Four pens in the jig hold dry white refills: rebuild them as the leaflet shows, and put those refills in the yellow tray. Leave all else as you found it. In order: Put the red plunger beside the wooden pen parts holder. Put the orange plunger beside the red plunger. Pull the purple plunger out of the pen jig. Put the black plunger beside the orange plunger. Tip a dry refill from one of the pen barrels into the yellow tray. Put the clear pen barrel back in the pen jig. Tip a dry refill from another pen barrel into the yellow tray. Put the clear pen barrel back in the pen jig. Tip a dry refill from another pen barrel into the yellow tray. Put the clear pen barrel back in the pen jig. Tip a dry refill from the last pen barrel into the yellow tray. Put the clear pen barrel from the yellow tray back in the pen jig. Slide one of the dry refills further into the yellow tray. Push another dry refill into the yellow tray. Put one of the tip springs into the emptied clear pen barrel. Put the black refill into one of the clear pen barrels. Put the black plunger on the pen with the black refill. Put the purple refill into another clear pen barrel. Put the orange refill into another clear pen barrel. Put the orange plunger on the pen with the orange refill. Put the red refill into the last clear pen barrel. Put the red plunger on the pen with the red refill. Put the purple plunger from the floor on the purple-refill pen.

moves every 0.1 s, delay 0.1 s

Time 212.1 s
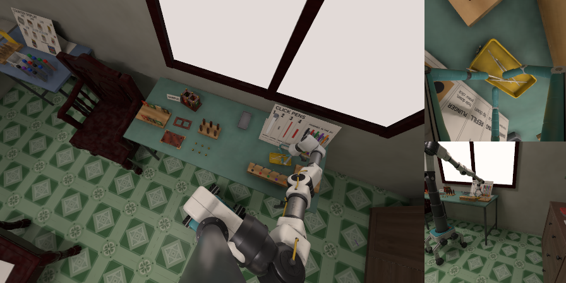C569 R626820344480598499402480496033t500478667i520512668m480512668e597706277 E539569

hold
hold
R496499497t500497502e505497499
R495500496e509494498
R492501495e513492498
R491501496e511493496
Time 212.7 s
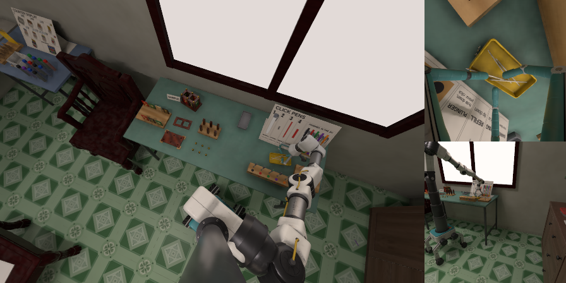C569 R626820344480598500402480496033t500478667i520512668m480512668e599705277 E539569

R491500497t500496503e511495495
R491500497e509496495
R490500497e509496495
R489499496e509497495
R491496496e509495495
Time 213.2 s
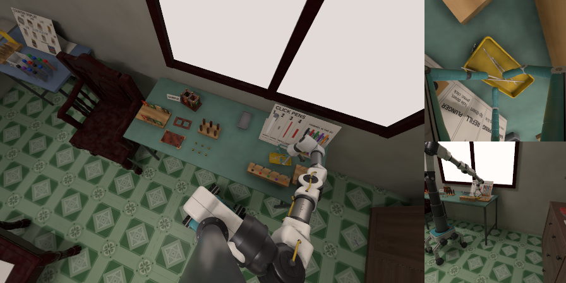C569 R624820344480598500402480496034t500477667i520512668m480512668e605701275 E539569

R494492497e511493495
R496486498
R498482499t500501500
R498484499t500502499
hold
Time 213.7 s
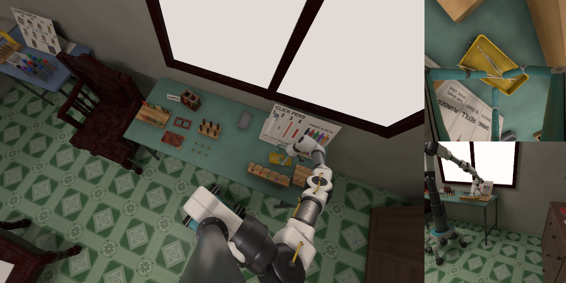C569 R621817343480598499402480496036t500474669i520512668m480512668e611696272 E539569

Rt500501499
Rt500501499
hold
hold
R500498500500496499500t500505500i495498500m505497500
R502498500500492498500m509495500
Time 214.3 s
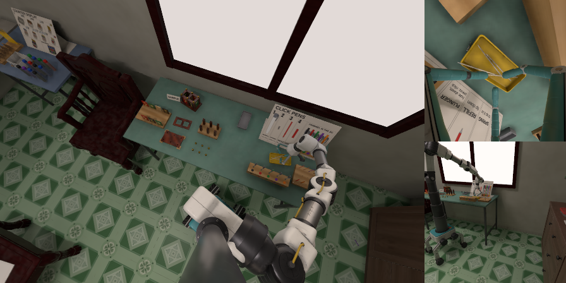C569 R621815343480598499402480496034t500477667i520511668m480512668e612694272 E539569

R504498500500486497500t500505500i495497500m504497500
R505498500500482496500t500505500i496497500m504497500
R506498501500479496500t500501499i499499499m501499499
R507498501500478495500t500502498i497498498m505498498
R507498501500477495500t500502500i498499500m501500500
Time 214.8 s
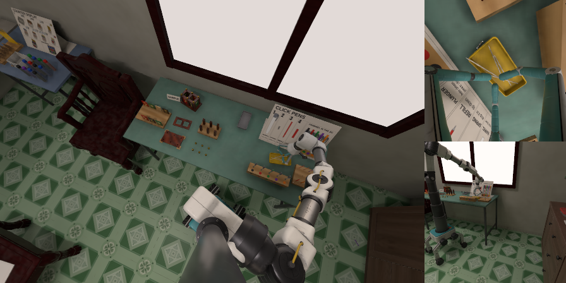C569 R624815343485599495405484473018t500484667i514508667m488507667e610695274 E539569

R507498500500477495500t500502500i498499500m502499500
R508498500500477495500t500502500i498499500m501499500
R508498500501477495500t500501501i500500501m499500501
R507498500501477495500t500500501
R507498499501477495500
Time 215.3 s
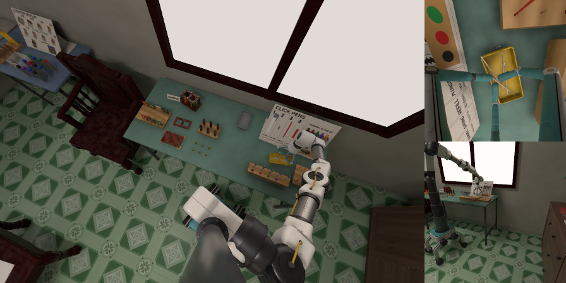C569 R629815344494600492419491443013t500487667i511506667m489506667e607695277 E539569

R507499499500478495500
R508499500500478495500
R507498500500478495500
R507498500500477495500
R507498499500477495500
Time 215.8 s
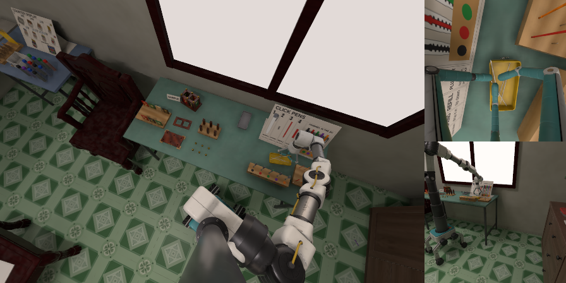C569 R633815344503600492441496419014t500486667i512507668m489506668e607693278 E539569

R507498499500477496500
R507498499500477496500
R507498500501477496500
R507498499501477495500
R508498499501478495500
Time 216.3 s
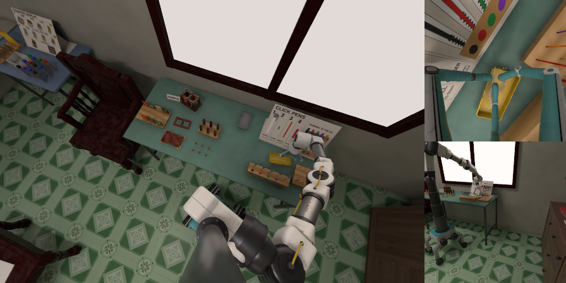C569 R638815344512599495472499404014t500486667i512507668m489506668e610690277 E539569

R508499499500479495500
R507499499500480496500
R504500500500484497500
R504501499500488498500
hold
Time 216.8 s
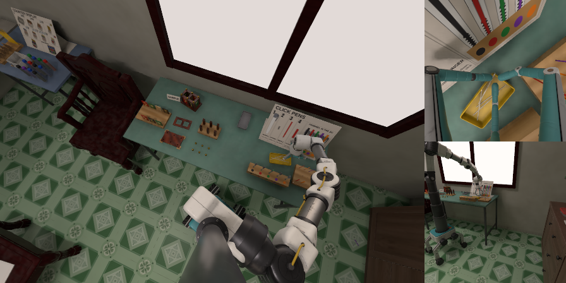C569 R641815344518598500500500400014t500486667i512507668m489506668e613688275 E539569

R500500499500497499500
hold
hold
hold
R498503500
R498507500
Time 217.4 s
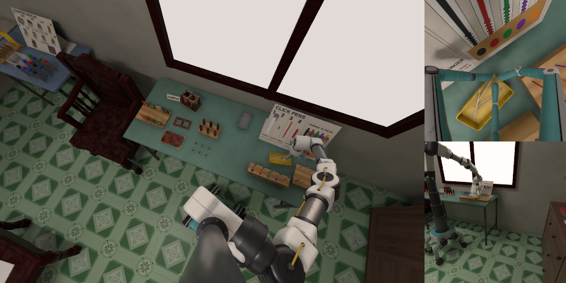C569 R642815344519598501505500400014t500486667i512507668m489506668e613688275 E539569

R497509500
R498508500
hold
hold
R498499499
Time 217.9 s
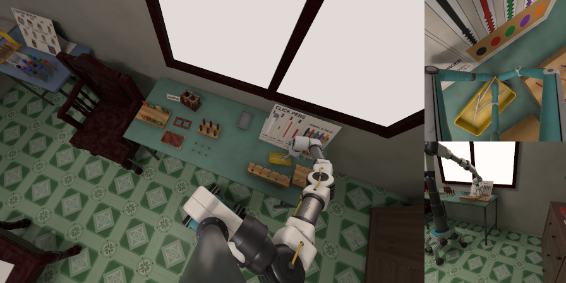C569 R642819344519598501505500400014t500486667i512507668m489506668e610692276 E539569

Rt500503500i497498500m503499500
Rt500505500i495497500m505498500
Rt500505500m505497500
Rt500505500i495497500m504497500
Rt500501500i495497500m504497500
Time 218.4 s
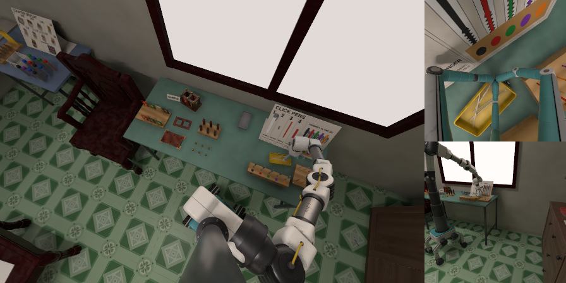C569 R642819344519598501504500400003t500492667i507504668m493504668e610692276 E539569

Rt500501499i498499499m502499499
Rt500503498i497498497m504498497
Rm504498497
hold
hold
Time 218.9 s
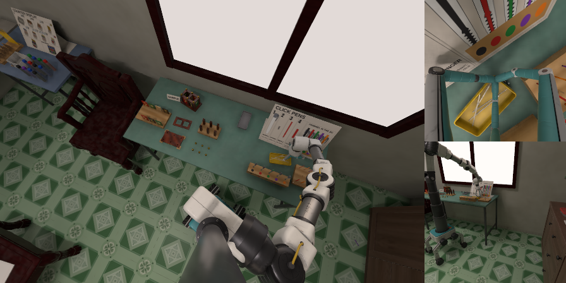C569 R642819344519598501504500400000t500494667i506502667m495503667e610692276 E539569

hold
hold
R498497499500500499500
R497495498500501497500e503499497
R496495497500502496500
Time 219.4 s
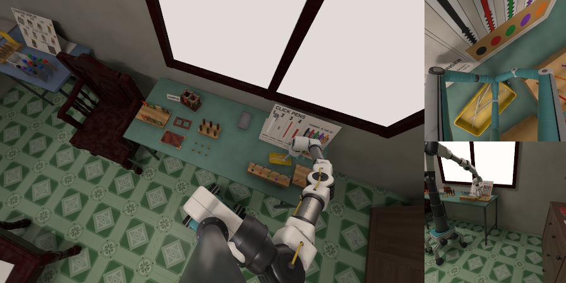C569 R642819344520598501504500400000t500494667i506502667m495503667e610692276 E539569

R496496496501504496500
R495497495500505497500
R494498495500506499500
R493498494500506500500
R492499494500506500500
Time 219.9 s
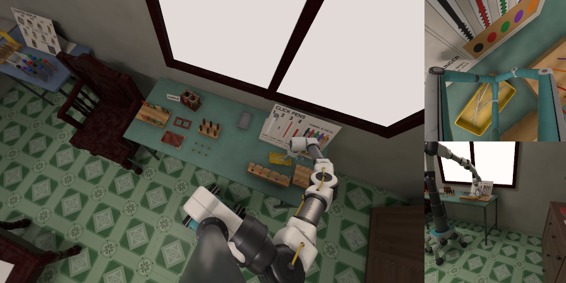C569 R640818343523597500498500400000t500494667i506502667m495503667e612689275 E539569

R492499494500507500500
R492499494500507500500
R492499494500507501500
R494499494500506501500
R495499495500505502500
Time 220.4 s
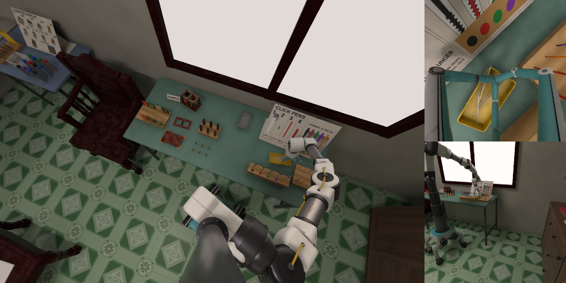C569 R638818340523597498488500401000t500494667i506502667m495503667e613688275 E539569

R496500497500503503500
R496501498500502503500
R497501498500502503500
R497501498501502503500
R498501498501502503500
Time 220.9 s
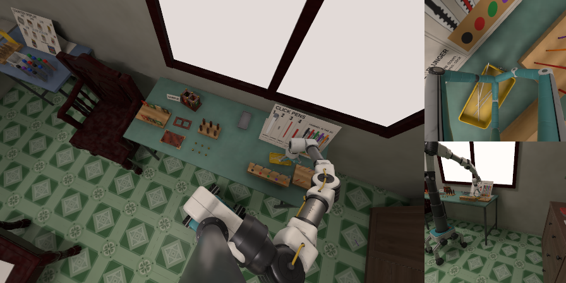C569 R636819339519598497484500401000t500494667i506502667m495503667e613689274 E539569

Rt500500499i498500499m501500499
Rt500497501i502502500m497502500
Rt500494501i505504500m495503500
Rm495503500
hold
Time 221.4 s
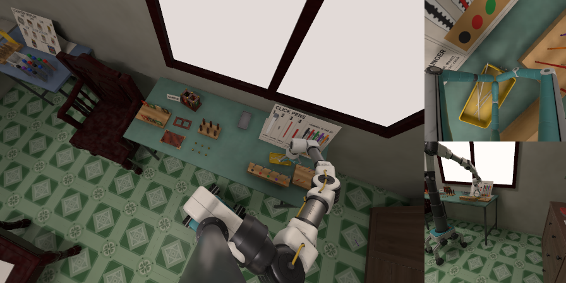C569 R636820339516599497483500402008t500489668i509505667m491505667e614690273 E539569

hold
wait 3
R499492500500502500500t500494500i505503500m495503500
R499486501501506501500
R501485502502512502500
R502490503503518504500
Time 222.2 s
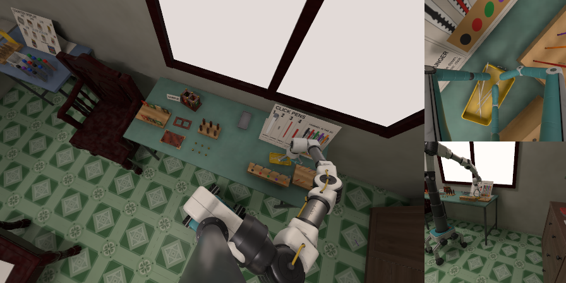C569 R636817339516599497479501402022t500482668i515509668m485509667e615689273 E539569

R502495504504521505500
R503497504504523505500
R503498504504523505500
R503498503504523505500
R503497504504523504500
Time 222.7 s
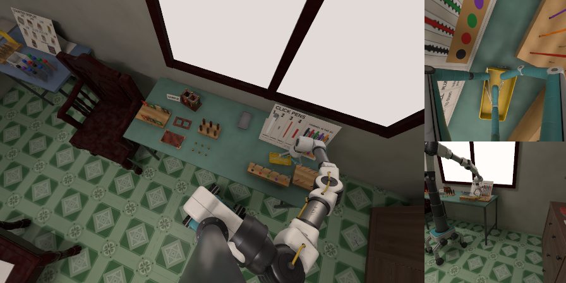C569 R637816341508600499449503414024t500482668i515509668m484509667e615690271 E539569

R503497503504523504500
R502498504504523504500
R503498503504523505500
R503497504504523505500
R503497503504524505500
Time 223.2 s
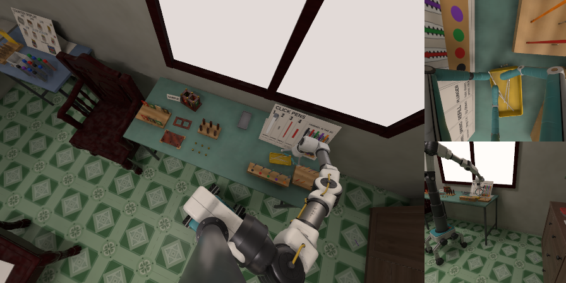C569 R639815343501600503423503436024t500482668i515509668m484509667e615692270 E539569

R502497503504524505500
R502498503504524504500
R503498503504523504500
R502497503505523504500
R502497503504522504500
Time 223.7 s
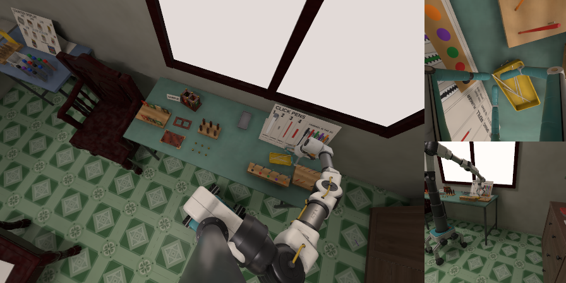C569 R640815345497600509406500467024t500482668i515509668m484509667e616694268 E539569

R501498502504520504500
R501505502503514503500
R500510501502509502500
R498511500
R498506500
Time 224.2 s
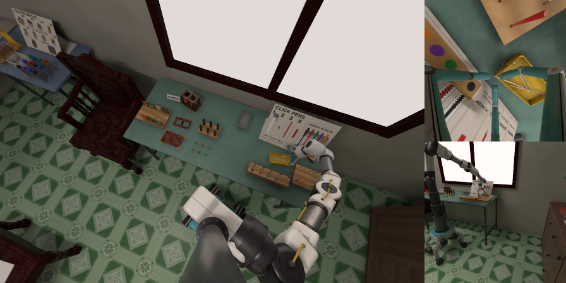C569 R641817347494599514401496489024t500482668i515509668m484509667e615696266 E539569

R498502500
hold
hold
hold
R497498497
R496498496
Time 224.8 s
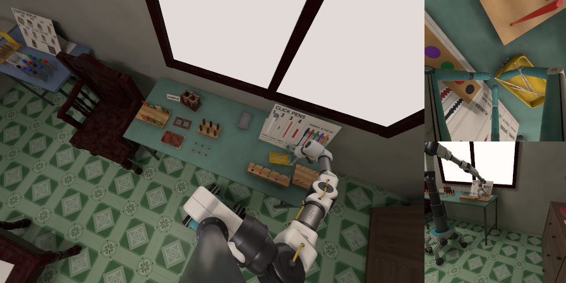C569 R641819347494599515401496490024t500482668i515509668m484509667e613698267 E539569

R494498496
R492498498
R491498498
R491498498
R491498498
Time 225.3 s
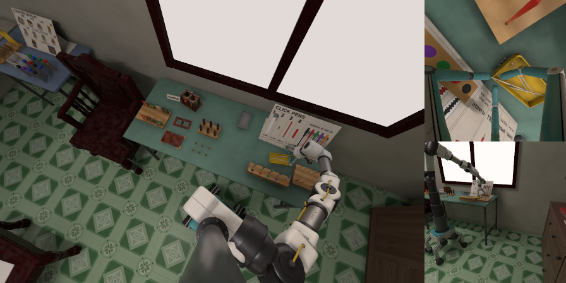C569 R639819346495599515401496490024t500482668i515509668m484509667e615697265 E539569

R491498499
R491498499
R491498499
R491498499
R492498499
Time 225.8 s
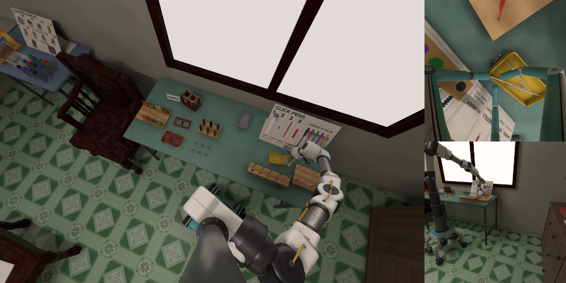C569 R636819346495599515401496490024t500481668i515509668m484509667e617696264 E539569

hold
hold
hold
hold
R503495496498502500500t500501500i499499500
R508493492497505499500t500503498i497498498m503498498
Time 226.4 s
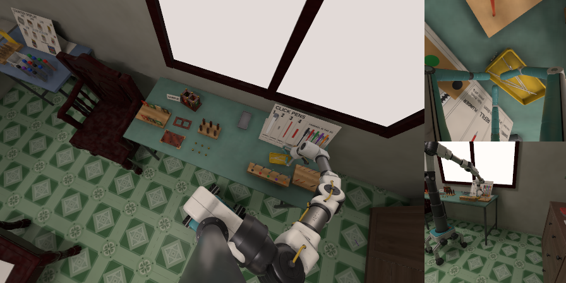C569 R634819345495599514401496490024t500482668i515509668m484509667e618695264 E539569

R515492488495508498500t500502500i498499500m502499500
R518495485494509498500t500501500i499499500m501499500
R520497485493510498500t500502500i498499500m502499500
R519498485492511498500t500501500i499500500m501500500
R518501485493510498500t500502499i497499499m503499499
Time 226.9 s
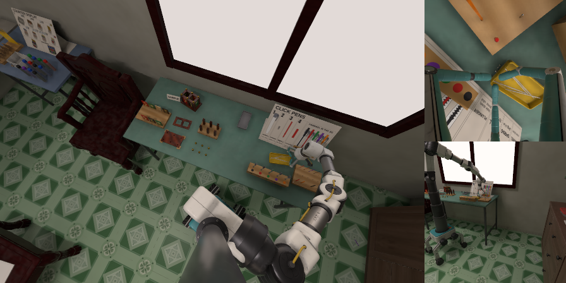C569 R642817340498600507400498502017t500485667i512507667m487507667e618694265 E539569

R515505486494509498500t500501501i500500501m500500501
R509512490496506499500
R503515495
R496512498
R492505500
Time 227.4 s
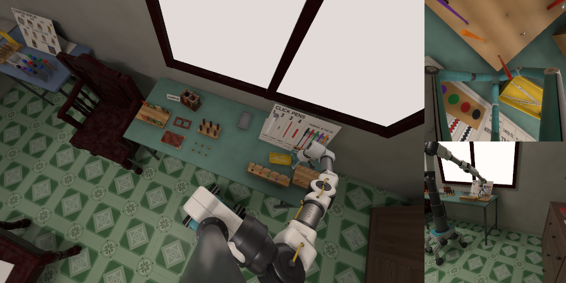C569 R647822335499600500401499512016t500486668i512507668m487507668e612698268 E539569

R489500500
R487500500
R485500501
R484500501m500503502
R485500500499499499500m500504502
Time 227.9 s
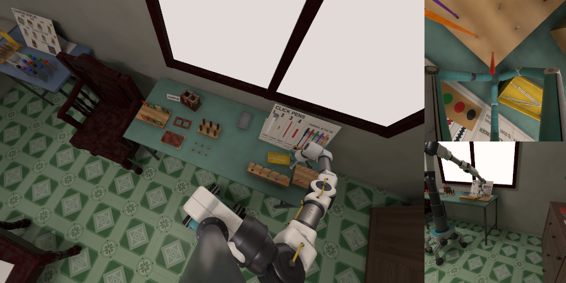C569 R644822336499600501401499513015t500486668i512507668m488505666e612699268 E539569

R486500500
R487500500
R488500500m500505502
hold
Rm499505502
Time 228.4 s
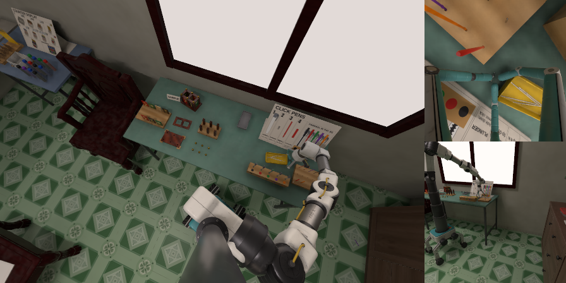C569 R640822337500600501401500512015t500486668i512507668m488506667e614697268 E539569

R498500498
R501500498
R502500498
R502500499
hold
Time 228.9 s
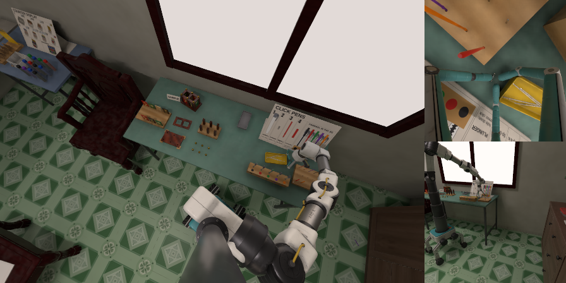C569 R640822336500600501401500512017t500486668i512507668m487510668e614697268 E539569

Rm500500501
Rm500499500
hold
Rm501499499
Rm501499499
Rm501498499
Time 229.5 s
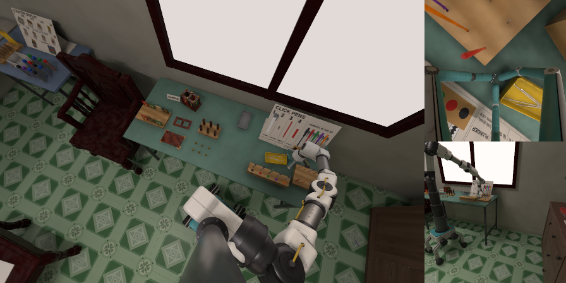C569 R641823336500600500401500512016t500486668i512507668m487509668e613698268 E539569

hold
R499498499
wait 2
R499500499500497500500
R499501499500494500500
R498503499500494500500
R498503499
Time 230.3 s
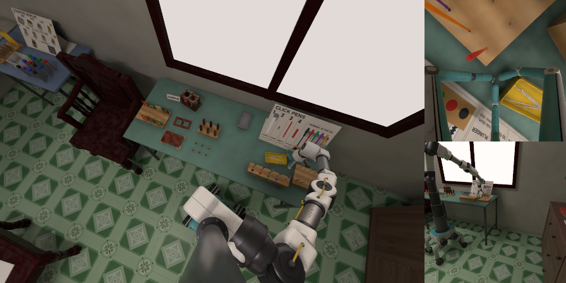C569 R641823336500600500400500509015t500486668i512507668m488507668e613698268 E539569

R497503499
Rm500501500
hold
hold
Rt500503500i497498500m503499500
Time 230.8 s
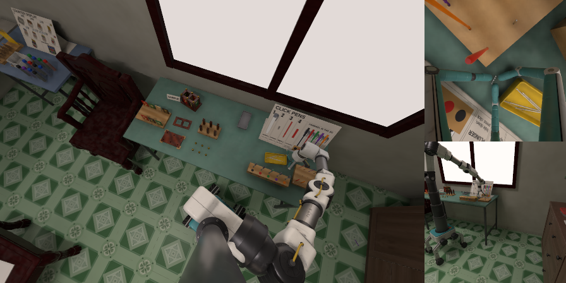C569 R641825336500600500400500506015t500486668i512507668m488507668e611700269 E539569

Rt500505500i495497500m505497500
Rt500505500
Rt500505500i495497500m505497500
Rt500505500i495497500m505497500
Rt500500499i500500499
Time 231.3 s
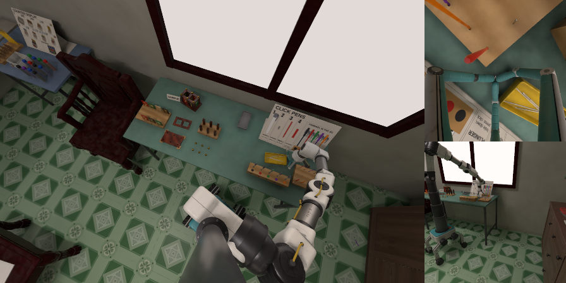C569 R641825336500600500400500506004t500492668i507504668m493504668e611700269 E539569

Rt500502499i498498498m502498498
Rt500503498i496497497m503497497
hold
hold
hold
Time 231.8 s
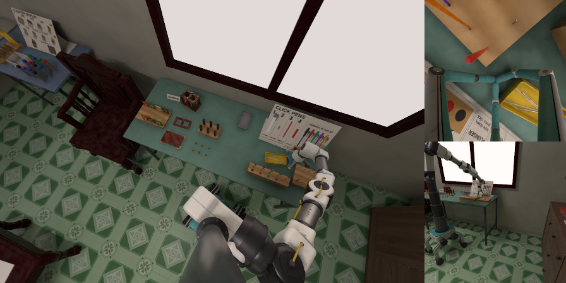C569 R641825336500600500400500506001t500493667i505504668m495504668e611700269 E539569

hold
R498497499
R498495499
R499493499
R499491499
R499489499
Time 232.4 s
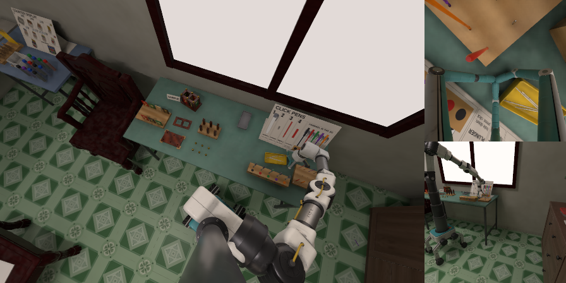C569 R641824336500600500400500506001t500493667i505504668m495504668e612699268 E539569

R498487499
R499485499
R498484499
R498484499
R498485499
